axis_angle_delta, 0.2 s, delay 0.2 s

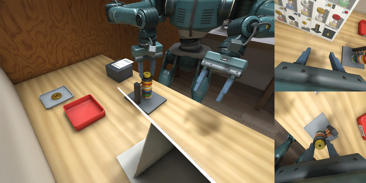R 512 -100 143, 0 0 -100, 73 -68 0, 39. L 574 138 160, 54 -20 -82, -35 -94 0, 62. Base. Camera 981 94 443, -70 -36 -62, -44 90 -3

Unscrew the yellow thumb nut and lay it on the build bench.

right position: -0.1 0.0 -0.1; rotation: 0.00 0.00 -1.00 37.3
base: 0.0 0.0 0.0
